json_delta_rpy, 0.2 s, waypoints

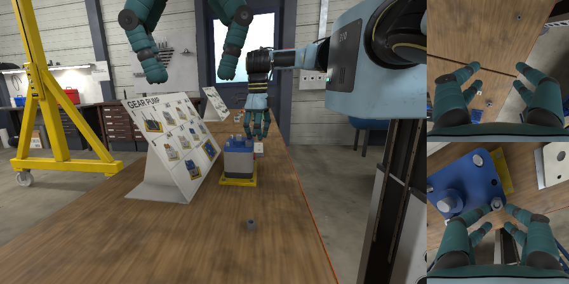R 315 -74 126, 0 0 -100, -37 -93 0, 22, tips 18 -19 131, 19 19 131, -19 19 131, -19 -19 131. L 379 377 310, 0 0 -100, -96 -27 0, 57, tips 18 37 131, 19 -36 131, -19 -37 131, -19 37 131. Base. Camera 306 603 294, 22 -94 -27, -98 -22 -5

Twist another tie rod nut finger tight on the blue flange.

{"right": {"position": {"x": 5.2, "y": -2.3, "z": -1.2}, "rotation": {"roll": -0.1, "pitch": 0.0, "yaw": 0.0}, "thumb": {"thumb_x": 0.9, "thumb_y": 0.6, "thumb_z": -0.2}, "middle": {"middle_x": 0.0, "middle_y": 0.1, "middle_z": -0.1}, "ring": {"ring_x": 0.0, "ring_y": 0.4, "ring_z": -0.1}}, "left": {"position": {"x": 1.2, "y": -0.6, "z": -0.3}, "rotation": {"roll": 0.1, "pitch": 0.0, "yaw": -0.3}, "grip": 0.52, "thumb": {"thumb_x": 0.0, "thumb_y": 0.5, "thumb_z": 0.0}, "index": {"index_x": 0.0, "index_y": -0.2, "index_z": 0.0}, "ring": {"ring_x": 0.0, "ring_y": 1.2, "ring_z": 0.0}}, "base": {"forward": 0.1, "left": -0.1, "turn_left": 0.0}}
